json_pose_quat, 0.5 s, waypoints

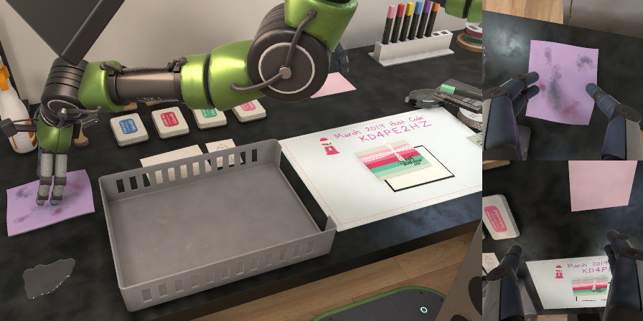R 482 87 99, 2 1 -100, -2 -100 -1, 126, tips 0 -75 146, 12 74 147, -12 74 147. L 367 686 41, -9 37 -93, 99 9 -6, 72, tips 0 45 146, 12 -44 147, -12 -44 147. Camera -361 566 623, 73 -26 -63, -34 -94 0
{"right": {"position": [0.482, 0.087, 0.099], "rotation": [0.007, -1.000, 0.009, -0.008], "gripper": 0.126, "thumb": [0.000, -0.075, 0.146], "index": [0.012, 0.074, 0.147], "middle": [-0.012, 0.074, 0.147]}, "left": {"position": [0.367, 0.686, 0.041], "rotation": [0.159, -0.665, -0.722, -0.108], "gripper": 0.072, "thumb": [0.000, 0.045, 0.146], "index": [0.012, -0.044, 0.147], "middle": [-0.012, -0.044, 0.147]}}

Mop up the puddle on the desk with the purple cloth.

{"right": {"rotation": [0.008, -1.000, 0.009, -0.008]}, "left": {"position": [0.363, 0.690, 0.021], "rotation": [0.160, -0.665, -0.721, -0.109], "thumb": [0.000, 0.046, 0.146]}}
